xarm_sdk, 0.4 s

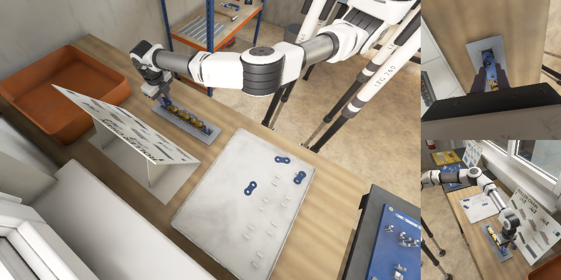R 589 -490 871, -13 -1 -99, -99 0 13, 22. Base. Camera 928 -23 1473, -42 -30 -86, -58 81 0
arm.set_servo_cartesian([589.5, -490.3, 871.3, 172.7, -0.4, -90.0])
arm.set_gripper_position(173)
base.move(0.0, 0.0, 0.0)

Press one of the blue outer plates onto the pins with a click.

arm.set_servo_cartesian([589.7, -490.1, 865.3, 172.7, -0.4, -90.0])
arm.set_gripper_position(0)
base.move(0.0, 0.1, 0.0)
